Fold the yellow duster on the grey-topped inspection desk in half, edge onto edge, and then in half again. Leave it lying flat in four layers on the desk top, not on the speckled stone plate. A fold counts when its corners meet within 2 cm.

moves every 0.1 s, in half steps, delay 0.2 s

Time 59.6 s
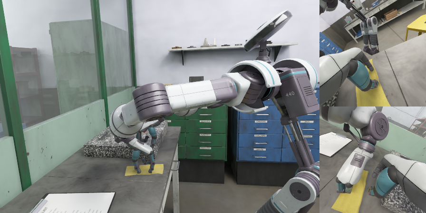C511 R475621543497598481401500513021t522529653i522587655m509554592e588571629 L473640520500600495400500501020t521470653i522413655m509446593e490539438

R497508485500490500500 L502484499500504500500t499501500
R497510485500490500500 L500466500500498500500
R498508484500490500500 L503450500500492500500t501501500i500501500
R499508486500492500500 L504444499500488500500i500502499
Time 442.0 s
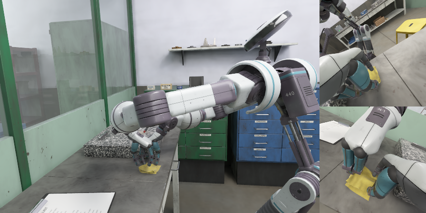C511 R480641539504597476401507513023t522529653i522591654m509554591e593590623 L472631522499600496402500519022t521472653i522412655m509446592e490545438

Rm500500496
hold
R500504500501500502500m500501498
R502504499502500506500i500501500m500501501
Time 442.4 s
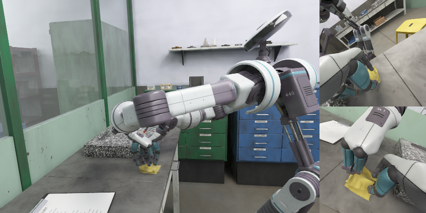C511 R480641539504597476401507513016t522533653i522586654m509554586e593590623 L472631522499600496402500519022t521472653i522412655m509446592e490545438

R502506499501500509500m500501502
R503506500503500510500t500499500m500500503
R503506500501500509500m500500503
Rm500500503
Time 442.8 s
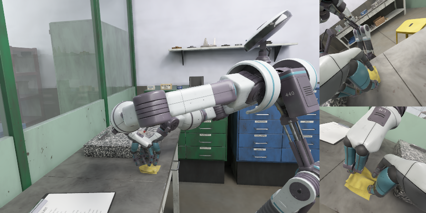C511 R480641539499597478401502513017t522533653i522587654m509554587e595592623 L472631522499600496402500519022t521472653i522412655m509446592e490545438

hold
Rm500500502
hold
Rt498490501
hold
Rt498490500
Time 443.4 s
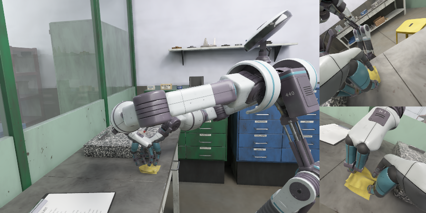C511 R480641539497597478401500513016t522534652i522587654m509554590e595592624 L472631522499600496402500519022t521472653i522412655m509446592e490545438

R500508500t498490500
Rt498489500e500496503
R500508500501500502500
hold
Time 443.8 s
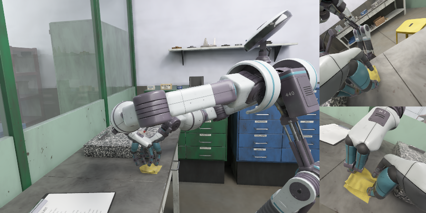C511 R480641539497597478401500513025t521525652i522587654m509554591e595592624 L472631522499600496402500519022t521472653i522412655m509446592e490545438

Rt498494500
hold
hold
hold
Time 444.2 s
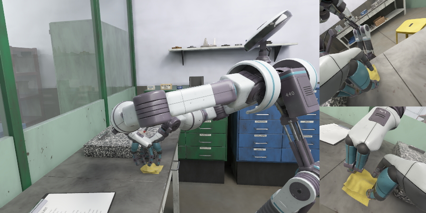C511 R480641539497597478401500513032t521518652i522587654m509554591e595591624 L472631522499600496402500519022t521472653i522412655m509446592e490545438

R500506500500500500500
hold
R498506501502500499500t499497500
R498504501500500497500t499497500
hold
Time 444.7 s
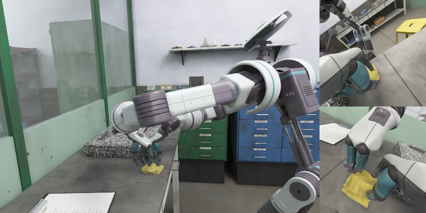C511 R480641539498597478401501513033t520517652i522587654m509554591e594591624 L472631522499600496402500519022t521472653i522412655m509446592e490545438

R501502502499500498500
Rt499498501
hold
Rt499498500
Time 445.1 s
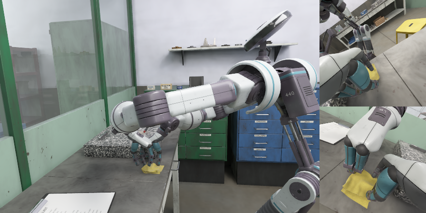C511 R480641539500597478401503513035t520515652i523587654m509554591e594590624 L472631522499600496402500519022t521472653i522412655m509446592e490545438

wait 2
Rt499499500
R498502501500500497500
R498502501499500496500
R497502500499500496500
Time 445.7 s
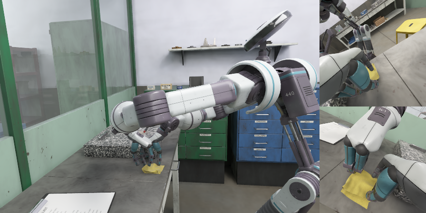C511 R480641539501597477401504513037t519513653i523587654m509554591e594590623 L472631522499600496402500519022t521472653i522412655m509446592e490545438

hold
R500502500
hold
hold
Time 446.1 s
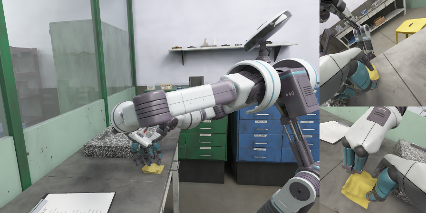C511 R480641539503597477401506513037t519513653i523587654m509554591e593590623 L472631522499600496402500519022t521472653i522412655m509446592e490545438

Rt499495500
hold
hold
Rt499497500
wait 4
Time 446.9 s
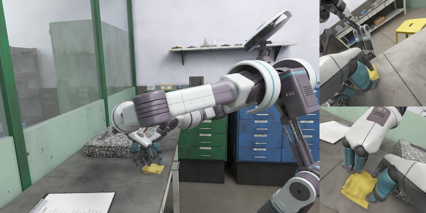C511 R480641539503597477401506513043t517507653i523586654m509554591e593590623 L472631522499600496402500519022t521472653i522412655m509446592e490545438

hold
Rt500497500
hold
Rt499497500
Rt499497500
hold
Rt500497500
hold
Rt500498500
Rt500498500
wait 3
R499500498499504491500
R496498498496506484500
R495498496496510481500
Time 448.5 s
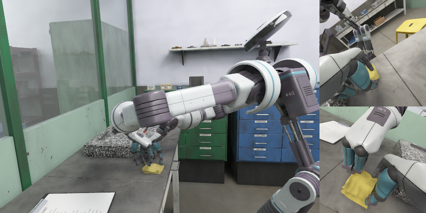C511 R480641539503597477401506513051t516499653i523587654m509554591e593590623 L472631522499600496402500519022t521472653i522412655m509446592e490545438

R496498498496514484500
R499500498497510490500
hold
hold
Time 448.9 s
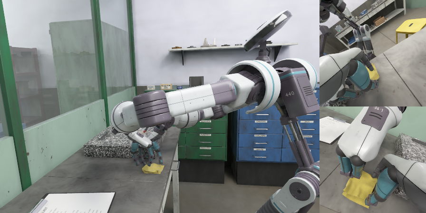C511 R479640539512596473404518520051t516499653i523587654m509554591e590588619 L472631522499600496402500519022t521472653i522412655m509446592e490545438

Rt501508500
R499502498t502514501
Rt502513501
Rt502512501
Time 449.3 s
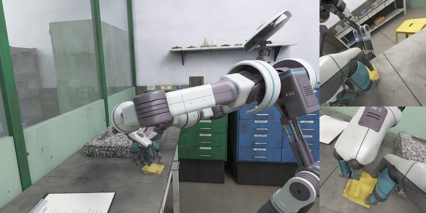C511 R480640539513595473404519521044t517505653i523586654m509554591e589588619 L472631522499600496402500519022t521472653i522412655m509446592e490545438

Rt502510500
Rt501508500
Rt501506499
Rt501504499
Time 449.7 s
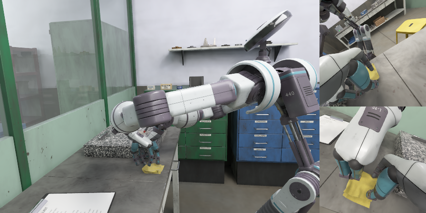C511 R479640539513595473404519521032t519518654i523586654m509554591e589588619 L472631522499600496402500519022t521472653i522412655m509446592e490545438

Ri500501501
hold
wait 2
R502504499503500508500
R503506498504500516500
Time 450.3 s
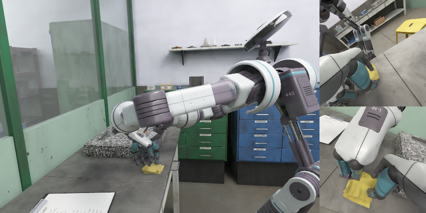C511 R479640539513595473404519521027t520523653i523586655m509554591e589588619 L472631522499600496402500519022t521472653i522412655m509446592e490545438

R506506498506500518500
R504506499503500515500
hold
hold
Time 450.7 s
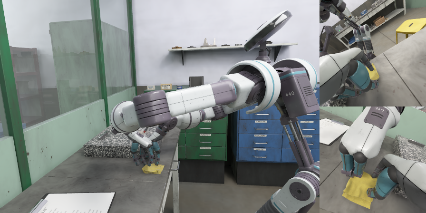C511 R480641539504597476403509521027t520523653i523586655m509554591e592590621 L472631522499600496402500519022t521472653i522412655m509446592e490545438

R499504498501500502500
hold
hold
Rt498491500
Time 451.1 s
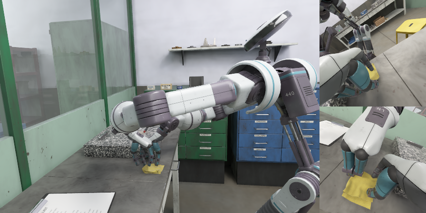C511 R480641538501597477403506522027t520523653i523586655m509554591e593591622 L472631522499600496402500519022t521472653i522412655m509446592e490545438

R500502500
hold
hold
Rt500499500
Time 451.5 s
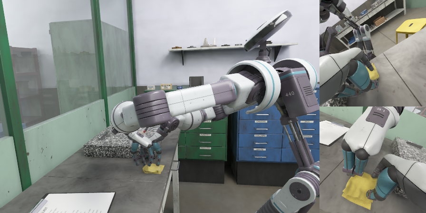C511 R480641538501597477403506522034t519516653i523586655m509554591e593591622 L472631522499600496402500519022t521472653i522412655m509446592e490545438

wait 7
R498502501499498491500e489486498
R496500501497498485500
R494500502497496482500
R496500501498496484500
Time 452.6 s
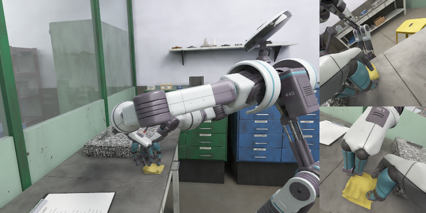C511 R480641539504597476403509521036t519514653i523587655m509554591e591589621 L472631522499600496402500519022t521472653i522412655m509446592e490545438

R498500501499498488500
hold
hold
hold
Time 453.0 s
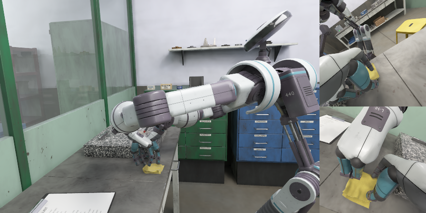C511 R479640539513596475403518519035t519514653i523586655m509554591e589587619 L472631522499600496402500519022t521472653i522412655m509446592e490545438

R500498500
R498490501
R498482501501498504500
R500476500501498509500
R504474502502500513500
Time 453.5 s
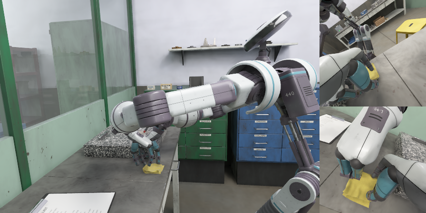C511 R480639539513596475404518519036t519514653i523587655m509554591e589587620 L472631522499600496402500519022t521472653i522412655m509446592e490545438

R505472504503500518500
R508474504504498519500e517496527
R508478504504498519500e517496524
R507484503502498513500
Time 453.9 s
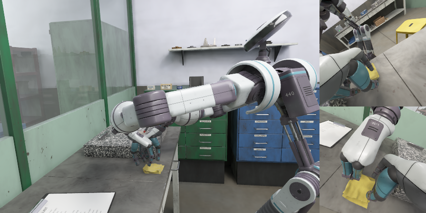C511 R480634539505597477402509519036t519514653i523587655m509554591e591586623 L472631522499600496402500519022t521472653i522412655m509446592e490545438

R506490501500500507500
R503496500500500503500
hold
hold
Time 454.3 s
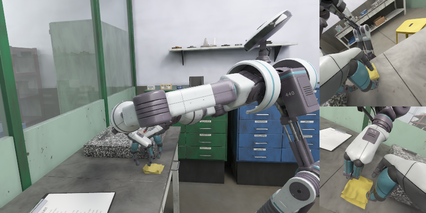C511 R481630540495598478402499518036t519514653i523587655m509554591e594586627 L472631522499600496402500519022t521472653i522412655m509446592e490545438

hold
R500496500 L508500497
R500492500 L516500496
R503484500 L524502492
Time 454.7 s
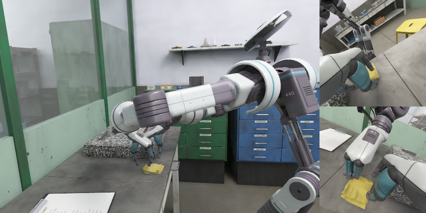C511 R481630540495597478402499518036t519514653i523587655m509554591e594586627 L472631522499600496402500519022t521472653i522412655m509446592e490544438

R504478502 L529504492
R506468505 L527510493
R507462507 L523516494
R509454509e498470518 L514522495
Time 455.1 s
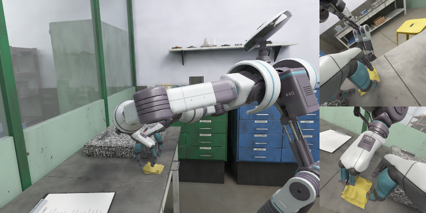C511 R481627540495597478402499518036t519514653i523587655m509554591e594585627 L477632521499600496402500519022t521472653i522412655m509446592e490542437

R513452511e495448528 L506526495
R515448514e496432535 L503526498
R518450514e501444532 L502522499
R516452516500500500500e505458524 L500518500
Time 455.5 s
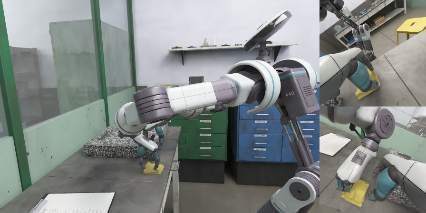C511 R483617542495597478402499518036t519514653i523587655m509554591e593579631 L480636520499600496402500519022t521472653i522412655m509446592e491541436

R517458513e504456522 L500514500
R514464512e502448523 L498510501
R511474509e501452519 L500508500
R507480507e501470512 L500506500
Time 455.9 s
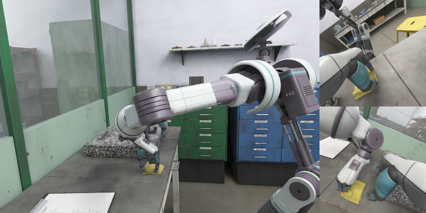C511 R487608545494597478402498518036t519514653i523587655m509554591e594569637 L480640520499600496402500519023t521472653i522412655m509446592e490543437

R503486505 L500506500500500500500
hold
hold
L500500500
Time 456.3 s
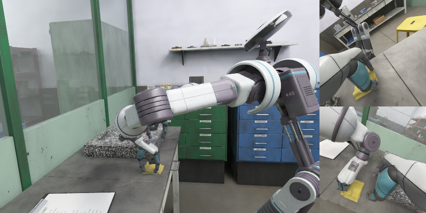C511 R488604546494597478402498518036t519514653i523587655m509554591e594562640 L480640520499600497402499519023t521472653i522412655m509446592e490543437

R500500500 L500494500t500501500
L497480500t500501501
L497464500
L496454498
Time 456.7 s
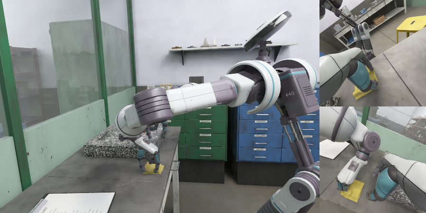C511 R488604546495597478402499518036t519514653i523587655m509554591e594562640 L480639520499600497402500519023t521472653i522412655m509446592e490543437

L498454497
L495464496t500499499
L496474498
hold
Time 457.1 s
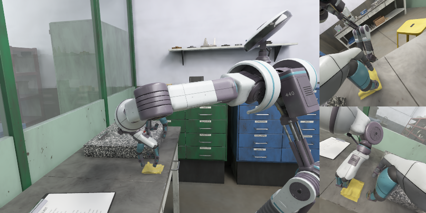C511 R488604547495597478402499518036t519514653i523587655m509554591e595562640 L479630520499600497402499519024t521473654i522412655m509446592e491538435

hold
L500500500
hold
R499500498
R495508496 L499494498
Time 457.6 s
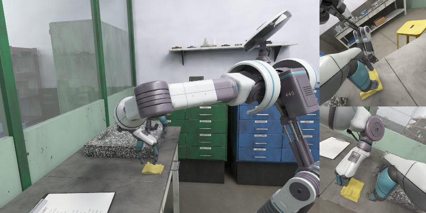C511 R488604547495597478402499518036t519514653i523587655m509554591e595562640 L479628519499600496402500519023t521472653i522412655m509446592e491536435

R489518495 L499488498
R484532492 L498478494
R479542488500502497500 L497470492
R477550485e485520476 L495462489
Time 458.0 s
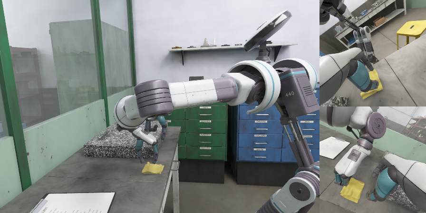C511 R486607546495597478402499518036t519514653i523587655m509554591e594564638 L478626519499600496402500519023t521472653i522412655m509446592e492535434

R477552485e485520476 L493458487
R480554485500502500500e488526477 L493456483
R481554487499504498500e490528475 L490452480
R483554487e492528476 L486450478
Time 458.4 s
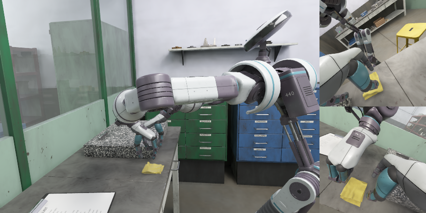C511 R482618542496598478402501519036t519514653i523587655m509554591e590568633 L477617516499600497402500519023t521472653i522412655m509446592e493529432

R486552488500502500500e496530478 L483450476e516468484
R493548490500502500500e501546477 L484456477e514474485
R494538492e508558477 L486462478e513476488
R497526495499502498500e507546483 L491472484
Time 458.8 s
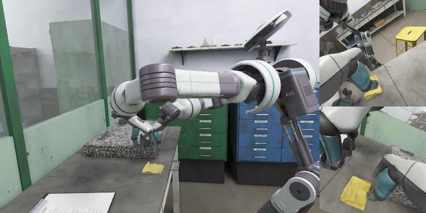C511 R479628540497598478402502521036t519514653i523587655m509554591e589575628 L474607511499600497402499519023t521472653i522412655m509446592e496521429

R498518497 L492480489
hold
hold
L500500500
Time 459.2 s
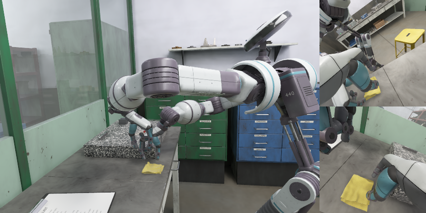C511 R479633539498597478402503522036t519514653i523587655m509554591e590582626 L473603509499600497402500519023t521472653i522412655m509446592e498518428

hold
R500502500
R500508500499500496500
R500516500497500490500
R497522500497500485500
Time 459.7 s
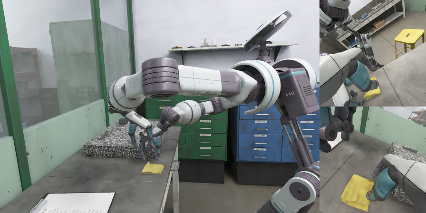C511 R479633539498597478402503522036t519514653i523587655m509554591e590582625 L473603509499600496402500519023t521472653i522412655m509446592e498519428

R497524500497500485500
R500522500499500488500
R504518499
R506516498
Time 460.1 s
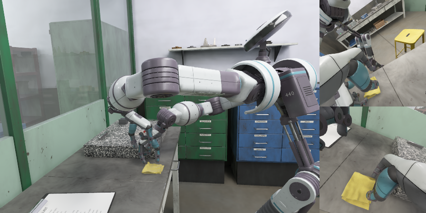C511 R479638539508597476403513521036t519514653i523587655m509554591e588582622 L472603509499600496402500519023t521472653i522412655m509446592e498519428

R506512498
R503510498501500504500
R502506499501500509500
R503506500503500510500
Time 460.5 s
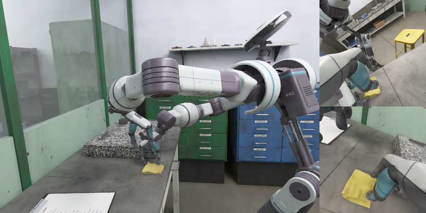C511 R480640539508597476403513521036t519514653i523587655m509554591e589583622 L473603509499600496402500519023t521472653i522412655m509446592e498519428

R503506500501500509500e510502510
hold
hold
R500504500500500500500
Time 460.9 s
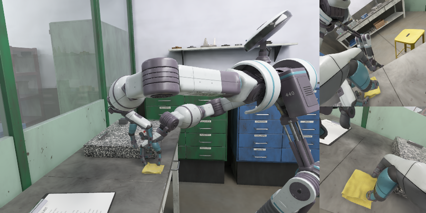C511 R480641538501597477403506521036t519514653i523587655m509554591e591584624 L473603509499600496402500519023t521472653i522412655m509446592e498518428

hold
hold
Rt499495500
hold
Rt499495500
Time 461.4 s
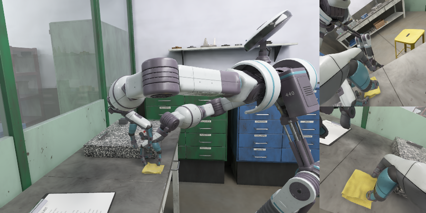C511 R480641538501597477403506521036t519514653i523587655m509554591e591585624 L473603509499600496402500519023t521472653i522412655m509446592e498519428

Rt499496500
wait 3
Rt500499500
hold
hold
Rt499496500
hold
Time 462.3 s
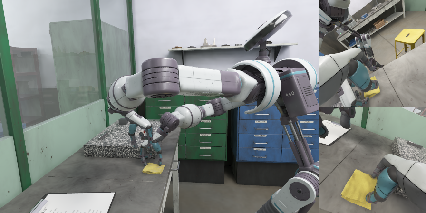C511 R480641538501597477403506521046t517504653i523587655m509554591e591585624 L473603509499600496402500519023t521472653i522412655m509446592e498519428

hold
Rt500498500
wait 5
R498502501499500496500
R498500501499500491500
R497498502499500491500
R498494501500500493500
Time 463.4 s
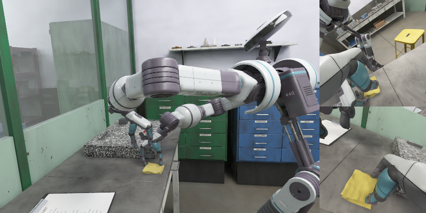C511 R480641538502597477403507521048t517502653i523587655m509554591e591585624 L473603509499600496402500519023t521472653i522412655m509446592e498519428

R498484501500500497500
R500474500500500503500
R503468500501500509500
R504468499504500512500
